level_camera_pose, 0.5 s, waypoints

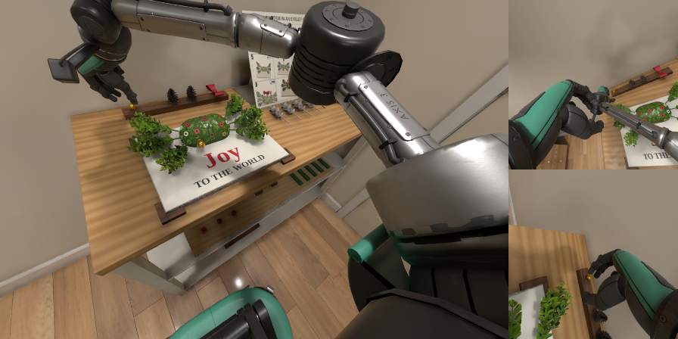R -298 256 414, 9 93 35, -97 -1 25, 36, tips 15 21 124, 24 72 125, 6 72 126, -10 40 66, -21 39 60. L -121 -31 296, -8 100 6, 74 10 -66, 30, tips 15 -25 125, 24 -70 125, 7 -70 125, -10 -41 66, -22 -39 60. Base. Head -30 36. Camera 1160, 11 76 64, 99 -14 0
R426564353509593535403499525036t500500500i500500500m500500500r500500500l500500500 L470492324492600506574510434030t500500500i500500500m500500500r500500500l500500500 B500500500 E500500

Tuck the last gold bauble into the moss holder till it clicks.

R417573367506591540401499517036l500499500 Lm500499500l500501500
